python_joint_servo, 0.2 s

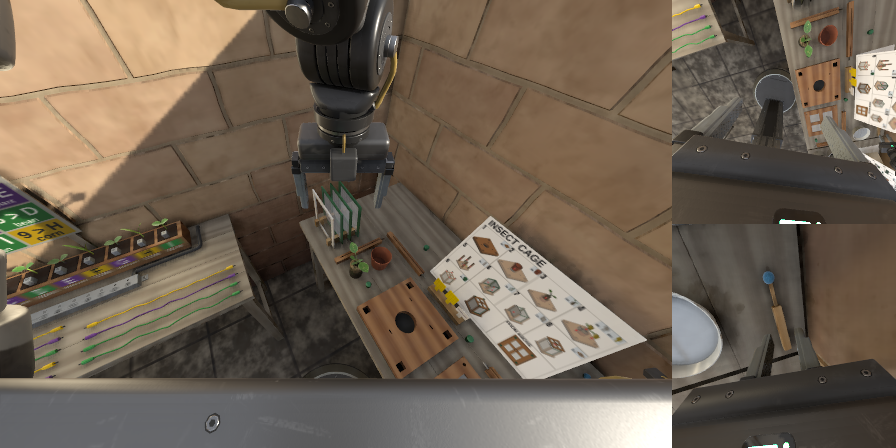R joints 8 86 -99 73 10 0 60, 110 -789 79, 15 -24 -96, 51 -82 28, 30. L joints 131 1 -95 108 -72 37 -159, 387 -9 562, 0 0 -100, 0 -100 0, 110. Torso joints 941. Base. Head 0 52. Camera 126 0 829, 62 0 -79, 0 -100 0
right.servo_j([0.132, 1.509, -1.729, 1.269, 0.172, -0.003, 1.048])
right.gripper.move(0.030)
left.servo_j([2.278, 0.025, -1.650, 1.889, -1.259, 0.648, -2.772])
left.gripper.move(0.110)
torso.move(0.941)
base.move(0.000, 0.000, 0.000)
head.move(0.001, 0.906)

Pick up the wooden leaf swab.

right.servo_j([0.132, 1.499, -1.727, 1.258, 0.168, -0.002, 1.050])
left.servo_j([2.279, 0.024, -1.650, 1.888, -1.259, 0.649, -2.773])
